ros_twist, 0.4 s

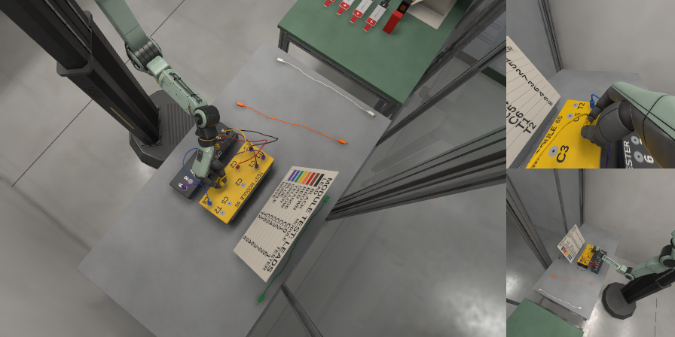R 359 -557 139, 40 -45 -80, -74 -67 0, 0, tips 22 43 149, 21 70 151, 9 54 75, -13 52 67. Base. Camera 455 -776 1289, 3 22 -98, 99 -11 0

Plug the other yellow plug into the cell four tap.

twist: {linear: {x: 0.000, y: 0.000, z: -0.003}, angular: {x: 0.00, y: 0.00, z: 0.00}}
gripper: {position: 0.000}
thumb: {thumb_x: -0.002, thumb_y: -0.002, thumb_z: 0.000}
index: {index_x: 0.000, index_y: -0.003, index_z: -0.003}
middle: {middle_x: 0.000, middle_y: 0.000, middle_z: 0.000}
ring: {ring_x: 0.000, ring_y: 0.000, ring_z: 0.000}
cmd_vel: {linear: {x: 0.000, y: 0.000}, angular: {z: 0.000}}
